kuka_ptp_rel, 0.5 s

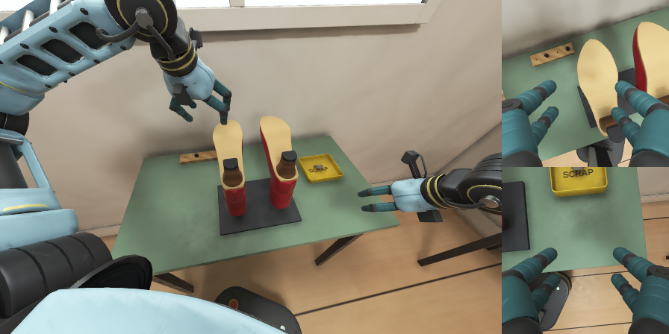R joints 89 73 -83 129 -100 73 -57, 457 -214 913, 38 18 -91, 42 -91 0, 64, tips 19 -40 131, 19 40 131, -19 41 131, -19 -40 131. L joints 128 64 -90 122 -83 100 -22, 430 245 1092, 44 8 -89, 19 -98 0, 67, tips 19 42 131, 19 -41 131, -19 -42 131, -19 42 131. Torso joints 600. Base. Head 20 48. Camera 127 27 1298, 63 23 -74, 34 -94 0

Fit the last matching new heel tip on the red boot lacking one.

R: PTP_REL {A1 0.15, A2 -0.02, A3 0.13, A4 -0.02, A5 0.21, A6 0.18, A7 -0.03}
R: GRIP(64.5)
L: PTP_REL {A1 2.64, A2 1.34, A3 -0.78, A4 -12.35, A5 2.76, A6 1.18, A7 -20.68}
L: GRIP(70.8)
SET_torso({t1 -1.4})
